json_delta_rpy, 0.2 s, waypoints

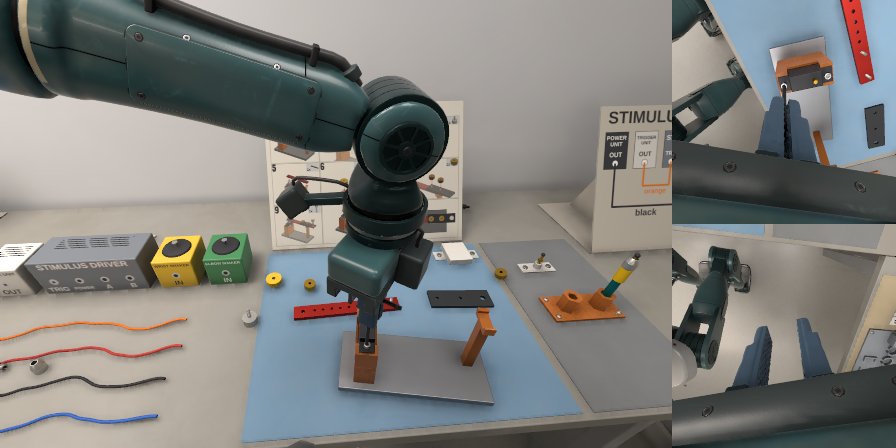R 179 -396 1081, -1 0 -100, 30 -95 0, 26. L 326 -69 1014, 1 1 -100, 80 -60 0, 3. Base. Head -6 37. Camera 115 -8 1301, 79 -8 -60, -10 -100 0

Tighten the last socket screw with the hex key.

{"right": {"position": {"x": 0.8, "y": -0.5, "z": 0.0}, "rotation": {"roll": 0.0, "pitch": 0.1, "yaw": -0.6}}, "left": {"position": {"x": 0.0, "y": 0.0, "z": 10.2}, "rotation": {"roll": 0.0, "pitch": 0.3, "yaw": -0.4}, "grip": 0.00}, "base": {"forward": 0.1, "left": 0.0, "turn_left": 0.0}, "head": {"pan": -0.1, "tilt": 0.0}}
